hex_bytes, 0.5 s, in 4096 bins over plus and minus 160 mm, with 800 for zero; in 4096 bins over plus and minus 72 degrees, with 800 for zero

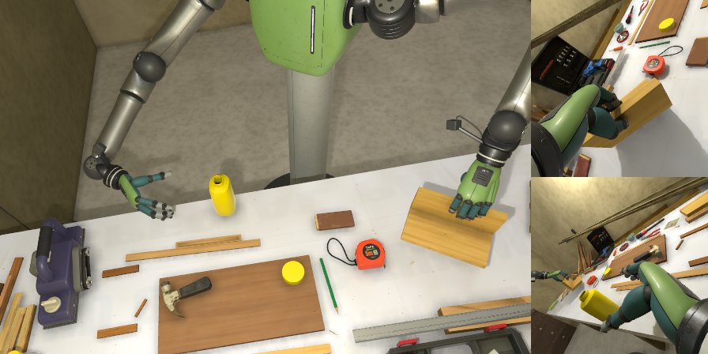R -333 894 593, 97 21 14, 14 0 -99, 96, tips 15 -13 123, 21 105 124, 4 106 125, -12 107 122, -28 104 102. L 408 880 505, 0 100 0, 51 0 86, 11, tips 17 -33 124, 22 -60 126, 4 -59 125, -12 -59 121, -26 -57 109. Camera 1019, -6 82 57, 100 7 0

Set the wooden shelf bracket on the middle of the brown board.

8008008008008008000008008008008008008008008008008008008008008008008167EC7D7800800800FFF7EF80F80A800800800800800800800800800800800800
